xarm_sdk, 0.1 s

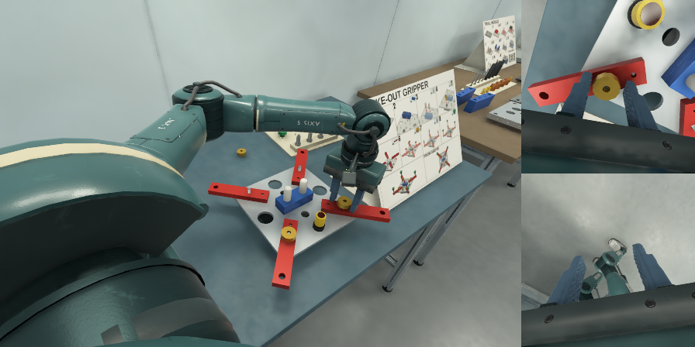R 310 -421 167, 0 0 -100, -68 -73 0, 60. L 499 257 90, 0 0 -100, -17 99 0, 41. Base. Head 50 40. Camera 84 65 522, 49 59 -64, 76 -64 0
right.set_servo_cartesian([309.5, -420.7, 167.0, -180.0, -0.2, -42.7])
right.set_gripper_position(466)
left.set_servo_cartesian([498.8, 257.0, 90.3, -179.9, -0.2, -170.2])
left.set_gripper_position(315)
base.move(0.0, 0.0, 0.0)
head.move(49.9, 40.0)

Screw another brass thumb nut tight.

right.set_servo_cartesian([309.5, -420.8, 166.9, -180.0, -0.2, -42.8])
left.set_servo_cartesian([498.8, 256.9, 90.7, -180.1, 0.0, -142.9])
base.move(0.2, 0.0, 0.0)
